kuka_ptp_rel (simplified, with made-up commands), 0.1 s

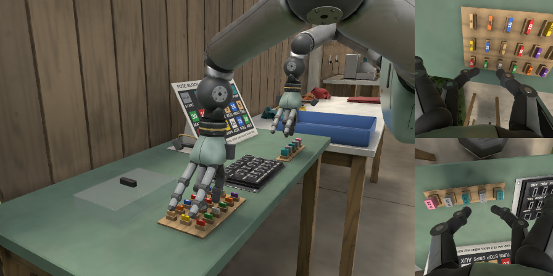R joints 126 52 -122 134 -66 14 90, 402 -205 91, 2 12 -99, 18 98 12, 36, tips 0 -33 145, 23 102 129, 0 21 147, -23 102 129. L joints 124 51 -132 110 -74 9 -137, 496 358 60, 2 12 -99, -17 -98 -12, 30, tips 0 32 145, 23 -103 129, 0 -16 147, -23 -99 132. Torso joints 680. Base. Camera 262 951 373, 36 -90 -26, -93 -37 -1

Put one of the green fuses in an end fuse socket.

R: GRIP(22.9)
R: SET_thumb({thumb_x 0.0, thumb_y 4.0, thumb_z 0.0})
L: PTP_REL {A1 -0.03, A2 0.11, A3 -0.07, A4 -0.08, A5 0.03, A6 -0.06, A7 -0.17}
L: GRIP(16.6)
L: SET_thumb({thumb_x 0.0, thumb_y -4.1, thumb_z 0.0})
